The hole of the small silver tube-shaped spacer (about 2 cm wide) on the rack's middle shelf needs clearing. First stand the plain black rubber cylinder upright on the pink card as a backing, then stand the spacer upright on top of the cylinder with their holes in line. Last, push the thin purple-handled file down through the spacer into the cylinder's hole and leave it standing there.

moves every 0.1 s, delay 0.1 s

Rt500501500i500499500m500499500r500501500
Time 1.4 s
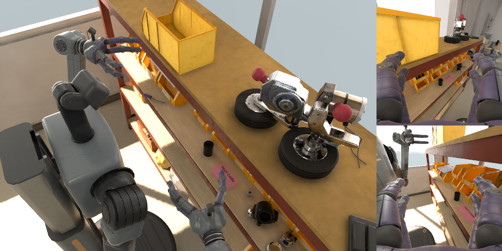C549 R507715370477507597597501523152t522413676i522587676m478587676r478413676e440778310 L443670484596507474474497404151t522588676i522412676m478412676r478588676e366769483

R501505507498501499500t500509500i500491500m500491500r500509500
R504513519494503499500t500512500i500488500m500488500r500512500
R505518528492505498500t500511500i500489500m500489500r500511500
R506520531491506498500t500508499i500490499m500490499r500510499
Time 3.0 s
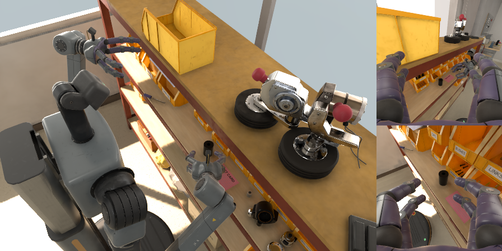C549 R519751422505557582600501494071t522453676i522543676m478543676r478457676e457778307 L443670484596507474474497403151t522588676i522412676m478412676r478588676e366769483

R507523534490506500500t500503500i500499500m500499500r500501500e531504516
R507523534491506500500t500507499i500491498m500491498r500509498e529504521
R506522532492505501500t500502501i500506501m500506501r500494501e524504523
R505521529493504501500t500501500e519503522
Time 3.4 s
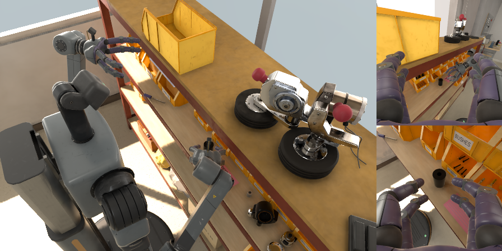C549 R522762436510568573599500486056t522461675i522536675m478536675r478464675e469780316 L443671484596507474474497403151t522588676i522412676m478412676r478588676e366769483

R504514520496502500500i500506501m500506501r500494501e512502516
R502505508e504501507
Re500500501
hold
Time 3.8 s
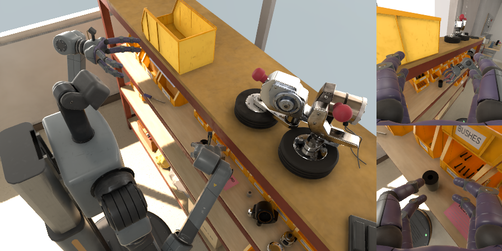C549 R523766441511571570599500484064t522459676i522542676m478542676r478458676e472780320 L443670484596507474474497404151t522588676i522412676m478412676r478588676e366769483

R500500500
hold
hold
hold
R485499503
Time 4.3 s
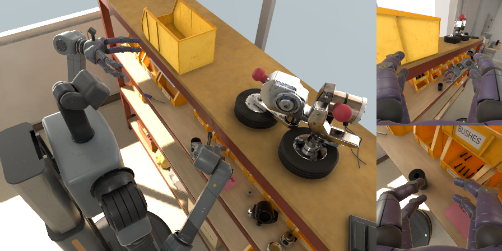C549 R523766442511570570599500484064t522459676i522542676m478542676r478458676e472780320 L443671484596507474474497404151t522588676i522412676m478412676r478588676e366770483

R470500508500499500500
R465506516500498500500e490502503
R469513522500497500500e490504508
R483519524e493503510
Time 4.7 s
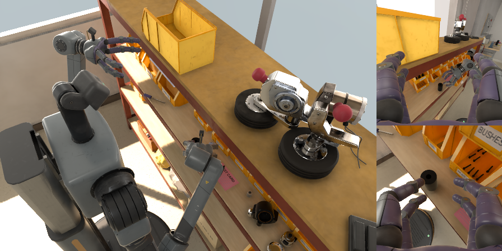C549 R511768447510570570599500486064t522459676i522542676m478542676r478458676e468781321 L443670484596507474474497404151t522588676i522412676m478412676r478588676e366770483

R497521523e497502510
R502517517e499501508
R502511511
R501505505500500500500
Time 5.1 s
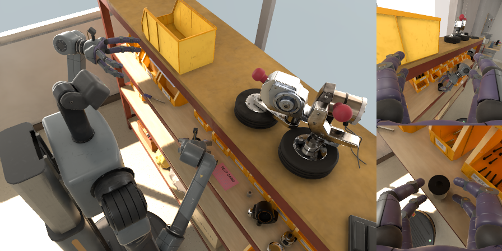C549 R509776456509571570599500487064t522459676i522542676m478542676r478458676e468782324 L443671484596507474474497404151t522588676i522412676m478412676r478588676e366769483

hold
hold
Rt500504500i500496500m500496500r500504500
Rt500512500i500488500m500488500r500512500
Ri500488500m500488500r500512500
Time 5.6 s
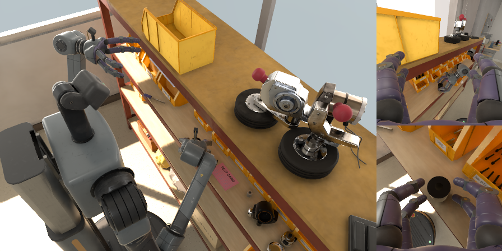C549 R509776457509571570599500487056t522463676i522538676m478538676r478462676e468782325 L443671484596507474474497404151t522588676i522412676m478412676r478588676e366770483

Rt500512500i500488500m500488500r500512500
Rt500512500i500488500m500488500r500512500
Rt500503500i500495499m500495499r500505499
Rt500511496i500483494m500483494r500517494
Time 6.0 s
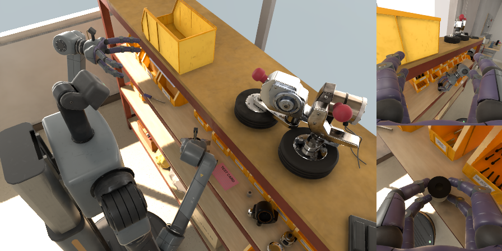C549 R509776457509571570599500487035t522474677i522528677m478527677r478473677e468782325 L443671484596507474474497404151t522588676i522412676m478412676r478588676e366770483

R500501500t500522490i500467485m500467485r500532485
Rt500526488i500463482m500463482r500537482
Rt500518492i500471488m500471488r500528488
Rt500517493
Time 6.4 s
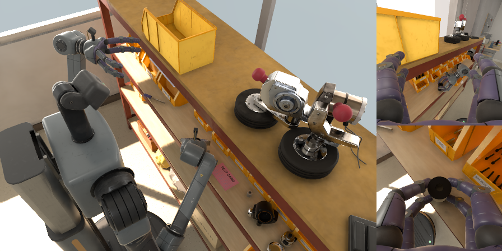C549 R509777457509571570599500487031t522476674i522526675m478525675r478475675e468782325 L443671484596507474474497404151t522588676i522412676m478412676r478588676e366770483

hold
hold
R504487495
R510475488500501500500e509499504
R519474478500502500500t500520492i500467486m500468486r500532486e508498498
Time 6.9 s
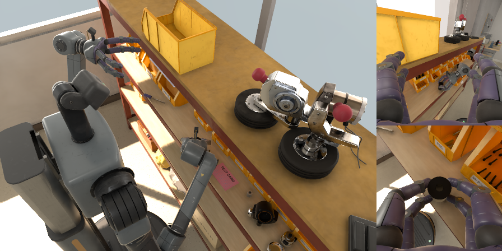C549 R511771454510571570599499487031t522476674i522526675m478525675r478475675e470782325 L443671484596507474474497404151t522588676i522412676m478412676r478588676e366769483

R527480468500503500500t500519493i500469487m500470487r500530487e507496489
R532487462500503500500t500522491i500465484m500466484r500534484e504495482
R533492461500503500500t500524489i500462481m500462481r500538481e501495479
R533497461500503500500t499526488i500460480m500460480r500540480e499495479
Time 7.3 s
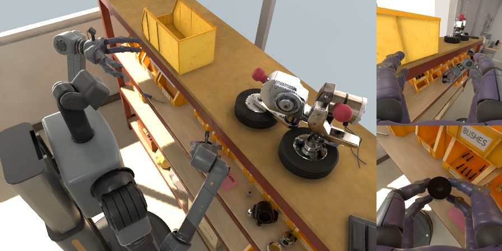C549 R524765438513570570598500482030t523476674i522525675m478525675r478475675e471780318 L443671484596507474474497404151t522588676i522412676m478412676r478588676e366770483

R533501461499503500500e496494479
R532507463499503500500e492494480
R529513466500503500500e489495481
R520518477e487498486
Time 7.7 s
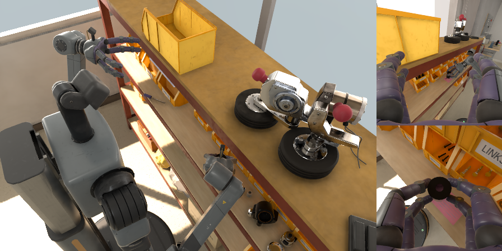C549 R538768422515571569598500478030t522476674i522525675m478525675r478475675e468778309 L443671484596507474474497404151t522588676i522412676m478412676r478588676e366770482

R511519488e488499491
R504512496499501499500
R500504499
hold
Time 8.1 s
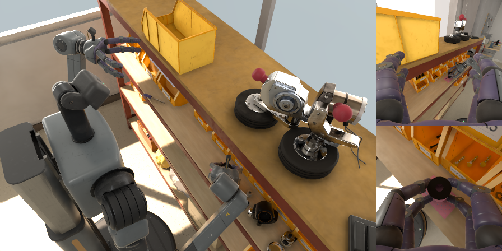C549 R541773419516571569597499477030t522476674i522525675m478525675r478475675e464777307 L443671484596507474474497404151t522588676i522412676m478412676r478588676e366769483

hold
hold
R500503501498500500500
R500507502496500500500
R501508502
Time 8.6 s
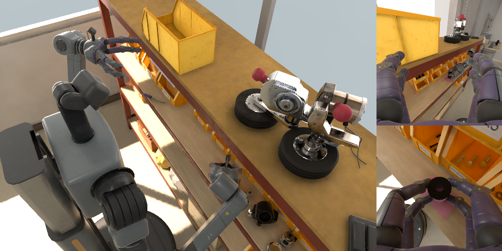C549 R541774419517572567597499477030t522476674i522525675m478525675r478475675e466777307 L443671484596507474474497404151t522588676i522412676m478412676r478588676e366769483

R500506501499500500500
R499504500499500500500
hold
hold
